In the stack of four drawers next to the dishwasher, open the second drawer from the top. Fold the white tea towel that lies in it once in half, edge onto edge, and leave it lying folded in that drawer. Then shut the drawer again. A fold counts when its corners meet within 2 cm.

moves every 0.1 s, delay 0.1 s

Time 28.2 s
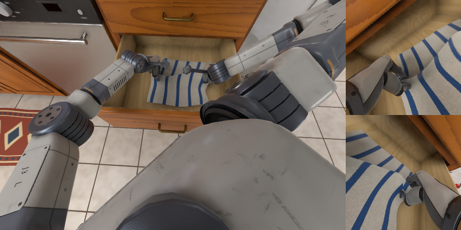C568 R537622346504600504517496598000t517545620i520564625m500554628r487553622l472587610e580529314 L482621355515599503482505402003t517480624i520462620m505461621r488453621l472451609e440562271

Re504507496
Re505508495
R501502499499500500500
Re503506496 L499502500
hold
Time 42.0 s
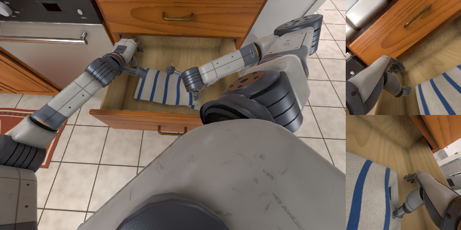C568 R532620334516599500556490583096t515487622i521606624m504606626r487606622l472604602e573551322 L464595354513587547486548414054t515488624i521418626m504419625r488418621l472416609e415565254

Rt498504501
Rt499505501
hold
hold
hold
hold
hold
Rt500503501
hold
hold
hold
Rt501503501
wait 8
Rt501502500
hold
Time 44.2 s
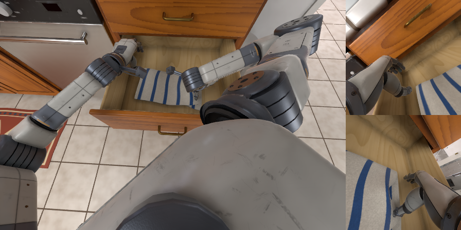C568 R532620334517599500555491583096t515490623i521606624m504606626r487606622l472604602e573551322 L464595354513587547486548414054t515488624i521418626m504419625r488418621l472416609e415565254

hold
hold
hold
hold
hold
Rt502503501
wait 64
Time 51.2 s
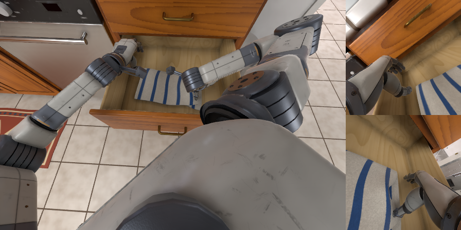C568 R532620334517599500555491583096t515490623i521606624m504606626r487606622l472604602e573551322 L464595354513587547486548414054t515488624i521418626m504419625r488418621l472416609e415565254

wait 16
L500499500
R501497501e498495502 L500494500e500494500
R501488501e498487502 L500487500e500486500
R500482500t501502500e499482501 L500482500e500481500
R500481500t499498500e499482500 L500481500e500480500
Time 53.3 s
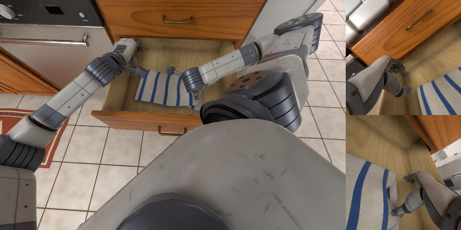C568 R532620334517599500555490583096t517492623i521606624m504606626r487606622l472604602e572551322 L464595354513587547485548414054t515488624i521418626m504419625r488418621l472416609e415564254

R500486500t498496500e499486500 L500486500e501485500
R500494500
hold
hold
hold
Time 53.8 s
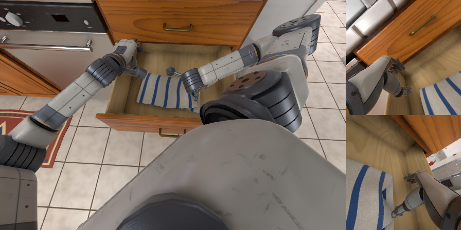C568 R532621334517599500555490583096t515488623i521606624m504606626r487606622l472604602e572551322 L464596354513587547485548414054t515488624i521418626m504419625r488418621l472416609e415565254

hold
R499502499499496500500t500506501i500494501m500493499r500493500l500495503
R497504497497493501500t500511501i500489501m500488500r500488500l500491505
R497505496496492501500t500513501i500486501m500488500r500488500l500491505
R497504497497492501500t500512500i500488500m500488500r500488500l500491504
R496504497497492501500t500504500i500499500m500499500r500495500l500495502
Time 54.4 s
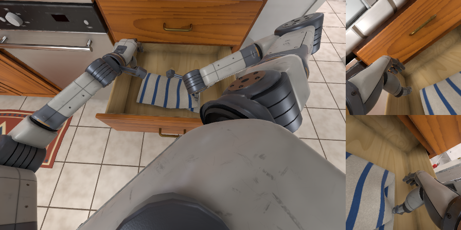C568 R531623333516599498548493587081t515499624i521594626m504595625r487595622l472596607e573550322 L464595354513587547485548414054t515488624i521418626m504419625r488418621l472416609e415565254

R496505496496492501500t500516500i500493500m500495500r500494500l500495501
R497505496496492502500t500505500i500498500m500498500
R497505497496492502500t501517499i500491500m500494500
R497505497496492501500t500496500i500499500
R496505497497492501500l499504499
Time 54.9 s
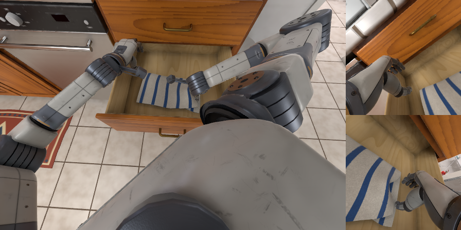C568 R529625331514599494534501594057t515514625i521585626m504588625r487586622l473584611e575548320 L464595354513587547485548414054t515488624i521418626m504419625r488418621l472416609e415565254

R496504497497493501500
R497504497496493501500
R499506498496495501500l500503499
R500507500497498501500l500503499
R500508501497500501500
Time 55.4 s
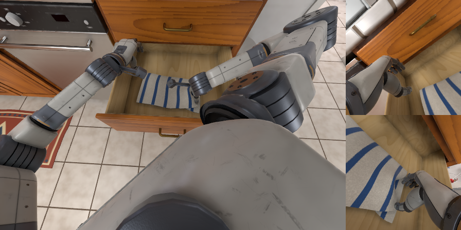C568 R528628329514598489521508597061t515509625i521585626m504585625r487586622l472587610e576547320 L464595354513587547486548414054t515488624i521418626m504419625r488418621l472416609e415565254

R500507501497501501500l499502499
R500504500
R500504499499500500500i501502500
Rl500502499
Rl500502499
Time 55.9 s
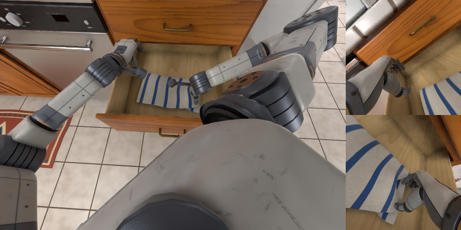C568 R528630330513598487522510597061t515509625i520584625m504585625r487586622l473586610e575547320 L464595354513587547486549414054t515488624i521418626m504419625r488418621l472416609e415565254

R500503498499500500500i501503500
R500504497503500499500
R500505497506500498500i501503500
R500504498505500499500i501503500
hold
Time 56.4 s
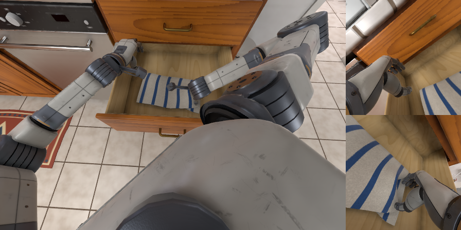C568 R528630330514599493522503598061t515509625i521584625m504585625r487586622l473585610e574549320 L464595354513587547486548414054t515488624i521418626m504419625r488418621l472416609e415565254

Ri501503500
hold
R500502499t500493500i501509500m500506500r500506500l499507498
R500502496500499499500t500481499i501520499m500515500r500515500l499512496
R499503492t500478498i501521498
R499503491501498500500t501481497i501517497l500508496
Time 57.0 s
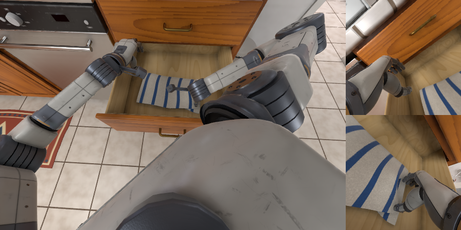C568 R527630328515599494521503598090t514494625i521601625m504598626r487599622l472595607e574551321 L464595354513587547486548414054t515488624i521418626m504419625r488418621l472416609e415565254

R499502491t501489497i501510497l500505498
Rt501495499
Rt500504501i500499500
Rt500508502i500498501
Rt500507502i500498501
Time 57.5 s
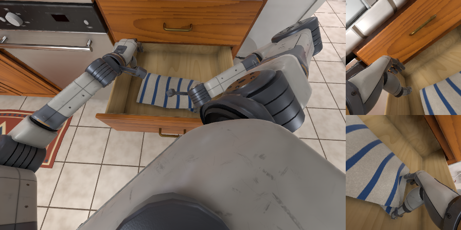C568 R527631326515599496520502598096t515487623i522607624m504601625r487601622l472600605e574552320 L464595354513587547486548414054t515488624i521418626m504419625r488418621l472416609e415565254

Rt500504501i500497500
R500500499t500505501i499499500r500498500l500498501
R502496500498500500500t500511502i499495502m500497500r500497500
R504492500497500500500t500515502i499492503m500495500r500496500l500497501
R502493500t500508501i500494502
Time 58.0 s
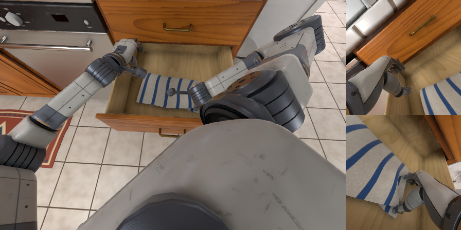C568 R528630326515599494520503598087t515499625i521604625m504599625r487598622l472598606e574551320 L464595354513587547485548414054t515488624i521418626m504419625r488418621l472416609e415565254

Rt500491499i500498500m500502500r500503500l500503499
Rm500504500l500502499
Rl500501500
Rt501504499l500501500
Rt502513501
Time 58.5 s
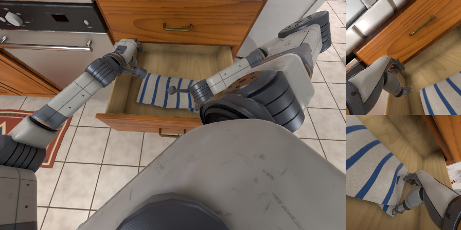C568 R528628325515599493520504598091t515494625i521600625m504600625r487600622l472599605e575549320 L464595354513587547486548414054t515488624i521418626m504419625r488418621l472416609e415565254

Rt503519501
Rt503520499
Rt502514499
hold
hold
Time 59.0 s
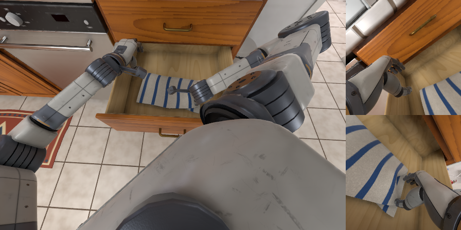C568 R528628325515599493520504598066t519519625i521600625m504600625r487600622l472599605e575549320 L464595354513587547486548414054t515488624i521418626m504419625r488418621l472416609e415565254

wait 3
R499503501501504500500
R498505502501507500500
R499506502501506500500
R499506501
R500505500
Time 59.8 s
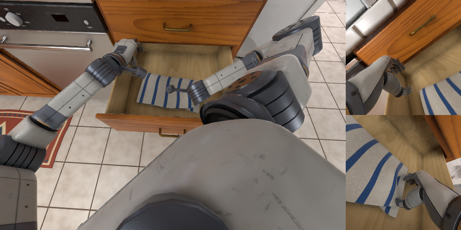C568 R527630326514599493527503596066t518520625i521600625m504600625r487600622l472599605e573553321 L464595354513587547486548414054t515488624i521418626m504419625r488418621l472416609e415565254

R500504500500501500500
hold
hold
Rt500483500
hold
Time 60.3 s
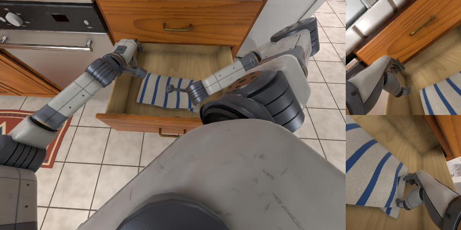C568 R527630326514599493528503596066t517519625i521600625m504600625r487600622l472599605e573553321 L464596354513587547486549414054t515488624i521418626m504419625r488418621l472416609e415565254

hold
hold
hold
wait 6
R500503498498499500500
hold
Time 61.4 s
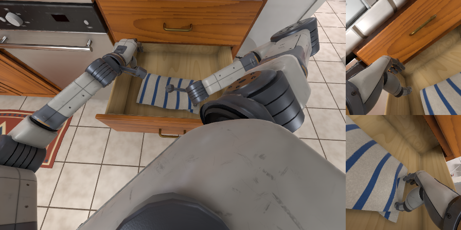C568 R527630327514599493528503596075t516509625i520599626m504600625r487600622l472599605e573552321 L464595354513587547486548414054t515488624i521418626m504419625r488418621l472416609e415565254

hold
R500503498499500500500
hold
hold
Rt500489500
Rt499486500
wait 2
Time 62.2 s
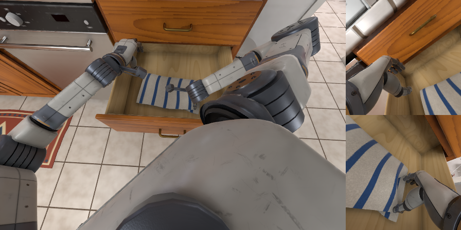C568 R527630327513599492528504596089t514496625i520600625m504600625r487600622l472599605e573552321 L464595354513587547486548414054t515488624i521418626m504419625r488418621l472416609e415565254

R501502499
hold
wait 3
R501501500495500500500
R501499500492500501500
R501499500494500502500
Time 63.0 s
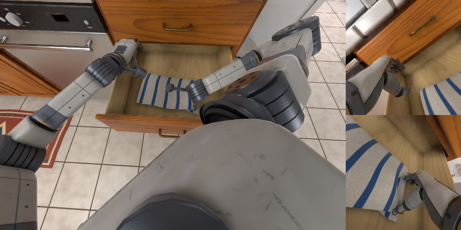C568 R527630327513599490528506596092t514493625i520600625m504600625r487600622l472599605e573551321 L464595354513587547486548414054t515488624i521418626m504419625r488418621l472416609e415565254

hold
hold
hold
Rt502510500
Rt503518501
Rt503519500
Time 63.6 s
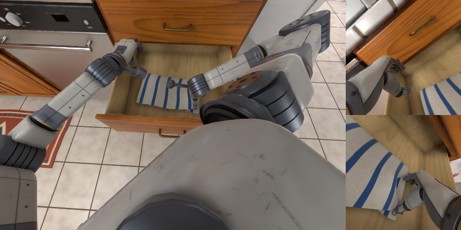C568 R527630327512598486528510595086t516499625i521601625m504600625r487600622l472599605e575549320 L464595354513587547486548414054t515488624i521418626m504419625r488418621l472416609e415565254

Rt503516499
Rt502510499
hold
hold
hold
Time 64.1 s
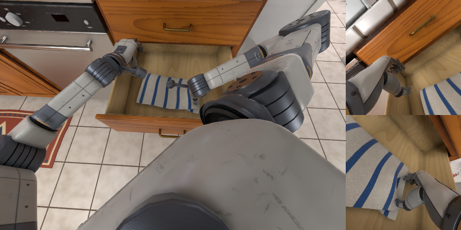C568 R527630327512598486528510595067t519519624i521601625m504600625r487600622l472599605e575549320 L464595354513587547486548414054t515488624i521418626m504419625r488418621l472416609e415565254

hold
R500504498503500498500
R500506497507500497500
hold
R501504499501499500500
hold
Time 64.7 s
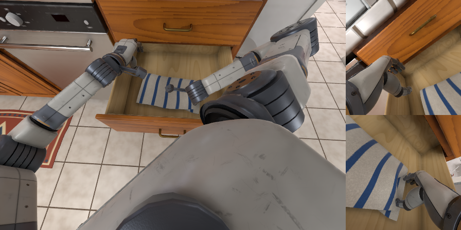C568 R527630326514599493528503596066t519519624i521600625m504600625r487600622l472599605e573553321 L464595354513587547486548414054t515488624i521418626m504419625r488418621l472416609e415565254

R501503499
Rt499489500
Rt497482502
hold
Rt497482501
Rt498482498
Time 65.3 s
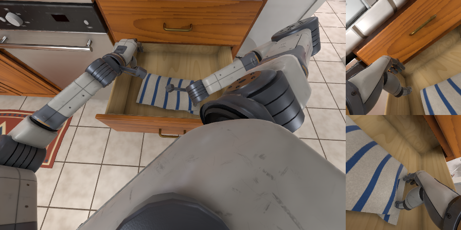C568 R527630327513599493528503596075t516510626i520599626m504600625r487600622l472599605e573552321 L464595354513587547486548414054t515488624i521418626m504419625r488418621l472416609e415565254

hold
hold
hold
Rt501496499
hold
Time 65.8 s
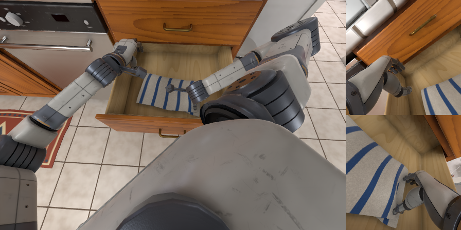C568 R527630327514599493527503596091t514494625i521600625m504600625r487600622l472599605e573552321 L464595354513587547486548414054t515488624i521418626m504419625r488418621l472416609e415565254

hold
R501501499495500501500
R501499500491500502500
R501499501493500501500
hold
hold
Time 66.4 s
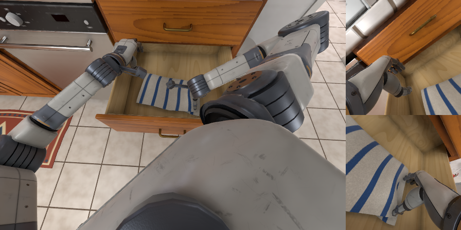C568 R527630327512598486527510596094t514492624i521601625m504600625r487600622l472599605e575549320 L464595354513587547486549414054t515488624i521418626m504419625r488418621l472416609e415565254

hold
R501498499
R502495497
R501495492501500498500
R499496488503500496500
R499499491
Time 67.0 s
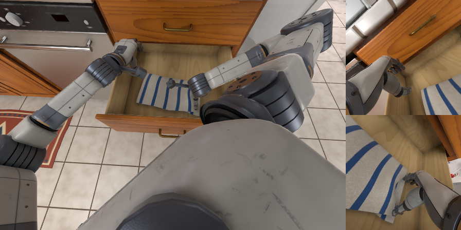C568 R528628325513598486528510596094t514491624i521600625m504600625r487600622l472599605e575549320 L464595354513587547486548414054t515488624i521418626m504419625r488418621l472416609e415565254

R500500497
R500500499500500499500
hold
hold
Rt501507500
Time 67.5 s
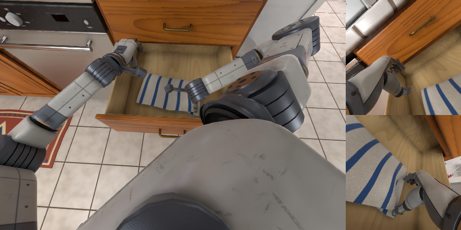C568 R527627323516598488528507596094t514491624i521600625m504600625r487600622l472599605e573552321 L464595354513587547485548414054t515488624i521418626m504419625r488418621l472416609e415565254

Rt503515501
Rt503522501
Rt503523500
hold
Rt501508499
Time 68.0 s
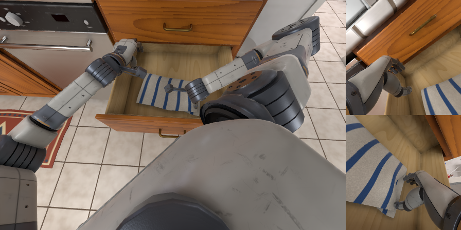C568 R527627323516598488528507596071t518514625i521600625m504600625r487600622l472599605e573552321 L464595354513587547486548414054t515488624i521418626m504419625r488418621l472416609e415565254

hold
hold
hold
R500504500
R500508500501500500500
R500509499
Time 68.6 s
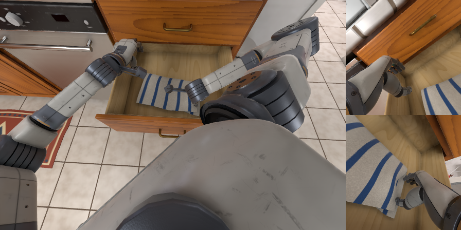C568 R528629323516598488528507596063t519522624i521600625m504600625r487600622l472599605e573552321 L464595354513587547486548414054t515488624i521418626m504419625r488418621l472416609e415565254

R500508499501500500500
hold
hold
R501504500t499482500
Rt498481500
hold
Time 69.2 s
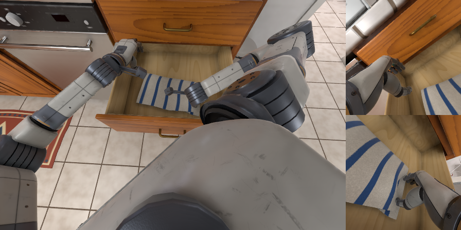C568 R527630323516598490528505596065t518520624i520600625m504600625r487600622l472599605e572554321 L464595354513587547486549414054t515488624i521418626m504419625r488418621l472416609e415565254

hold
hold
hold
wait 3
R501500499495500501500
R501497501491500502500
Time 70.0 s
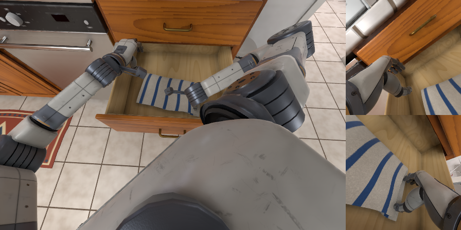C568 R527630323516598491528504596079t516506624i520599626m504600625r487600622l472599605e572554321 L464595354513587547486549414054t515488624i521418626m504419625r488418621l472416609e415565254

R501494505490499503500
R500490509491498504500
R499484515490497506500
R498477521488496507500
R497474524488495508500
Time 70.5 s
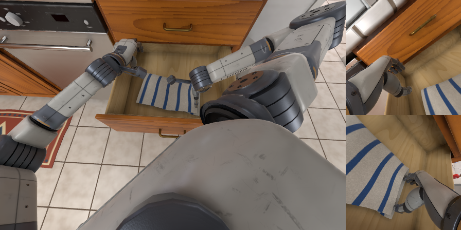C568 R527625326510596475524522594082t516503624i521600625m504600625r487600622l472599605e577542319 L464595354513587547486548414054t515488624i521418626m504419625r488418621l472416609e415565254

R495474524490495508500
R495478520492495506500
R496486513495497504500
R498493506498499502500
hold
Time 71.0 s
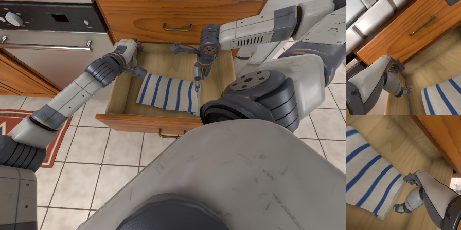C568 R525613337502591459513540591082t516503624i521600625m504600625r487600622l472599605e581532314 L464595354513587547486548414054t515488624i521418626m504419625r488418621l472416609e415565254

hold
hold
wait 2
R501501500
hold
hold
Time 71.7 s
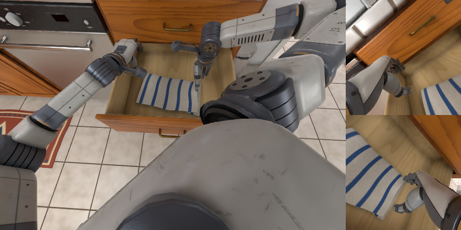C568 R525613337501591459512540591082t516503624i521600625m504600625r487600622l472599605e581532313 L464595354513587547485548414054t515488624i521418626m504419625r488418621l472416609e415565254

hold
R500497500t499485499i500506499m500506500r500506500l500505497e502502498 L499498494501501500500
R500493500500499500500 L499496486503502500500
R500486500501499501500 L498493473506504500500
R500480500502499501500t500497499l499504498 L497489461508507500500
R500476500503499501500r500501500 L496487453510509499500
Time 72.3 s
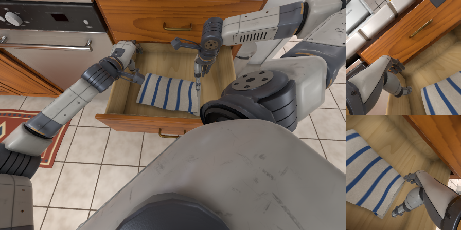C568 R525609337501592460512540591096t515489623i521606624m504606625r487606622l473601604e582531312 L464593348515585550483552417054t515488624i521418626m504419625r488418621l472416609e411567248

R500475500503499501500 L496487451510509498500
R500474500503499501500 L495488448510509498500
R500474500502499501500 L495489447510510498500
R500477500502499501500 L495493447510511497500
R500479500502499501500 L495496448509511496500
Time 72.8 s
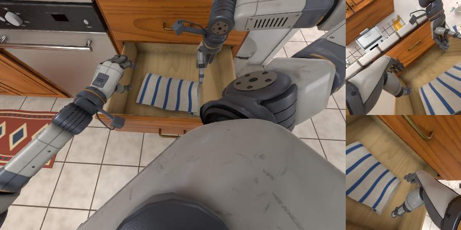C568 R525596337500594465509535593096t515488623i521606624m504606625r487607622l472605602e585526306 L461586321527573563472568432054t515488624i521418626m504419625r488418621l473416609e400570221

R500480500502499501500 L495499446508512496500
R500482500502499501500 L494502446508512495500
R500483500 L494504447507512494500
R500484500501500501500e503502496 L494506448507512495500
R500486501502500501500 L496514453505509497500
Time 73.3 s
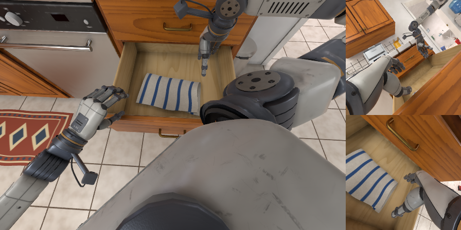C568 R525585337499595469507531595096t515488623i521606624m504606625r487607622l472605602e587524302 L459585292546560566466580451054t515488624i521418626m504419625r488418621l473416609e400564190

R500488500 L497524460
R500493500500499500500 L500534475498497501500
R500497501 L502541488495491503500
L503543497493489504500
L503540501493489504500
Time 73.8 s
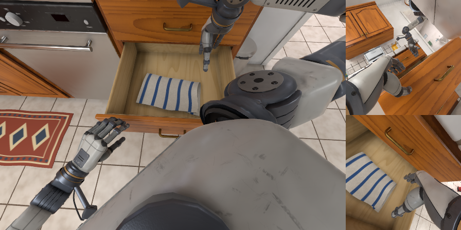C568 R525580338498595470506530595096t515488623i521606624m504606625r487607622l472605602e588525301 L458599275547558567466581453054t515488624i521418626m504419625r488418621l473416609e405562177

L503525511495492503500
L503510522498495501500
L503503534500496500500
L503501542500497500500
L503500547499497501500
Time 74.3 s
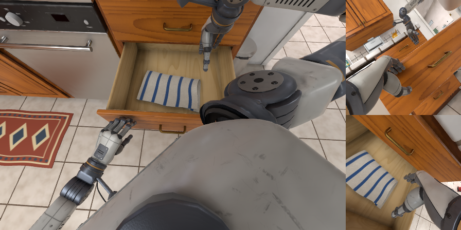C568 R525580338498595470506530595096t515488623i521606624m504606625r487607622l472605602e588525301 L460610286535564569471577443054t515488624i521418626m504419625r488419621l473416609e410578184

L503500551499496501500r499498501
L503500551500496500500
R500500500 L503500551500496500500
L504499551500496500500r498497500
L504499550500496500500
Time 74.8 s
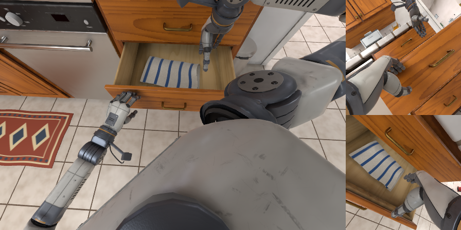C568 R525580338499595470506530595096t515488623i521606624m504606625r487607622l472605602e588525301 L461611311530565570474576441054t515488624i521418626m504419625r488419622l473416609e414589202

L503500550500495500500
L503500551500495500500
L503500551500496500500r499496501
L503500549500496500500
L504500549501496500500
